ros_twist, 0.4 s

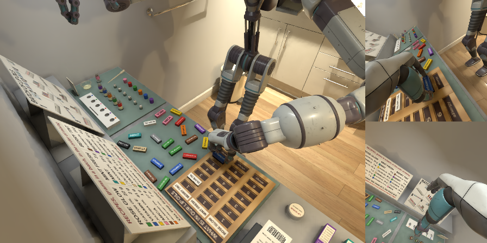R 696 -121 547, 0 0 -100, 100 0 0, 119, tips 21 -13 152, 30 130 154, 6 130 155. L 551 290 54, 0 1 -100, 5 100 1, 33, tips 21 -22 153, 22 -95 154, 8 -56 79. Camera 1001 578 782, -47 -52 -71, -71 70 -4

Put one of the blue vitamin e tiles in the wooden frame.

right_twist: {linear: {x: 0.000, y: -0.001, z: 0.000}, angular: {x: 0.00, y: 0.00, z: 0.00}}
right_gripper: {position: 0.119}
right_thumb: {thumb_x: 0.000, thumb_y: 0.000, thumb_z: 0.000}
right_index: {index_x: 0.000, index_y: 0.000, index_z: 0.000}
right_middle: {middle_x: 0.000, middle_y: 0.000, middle_z: 0.000}
left_twist: {linear: {x: 0.000, y: -0.001, z: -0.013}, angular: {x: -0.02, y: 0.01, z: 0.02}}
left_gripper: {position: 0.018}
left_thumb: {thumb_x: 0.000, thumb_y: 0.000, thumb_z: 0.000}
left_index: {index_x: 0.000, index_y: 0.000, index_z: 0.000}
left_middle: {middle_x: 0.000, middle_y: 0.000, middle_z: 0.000}
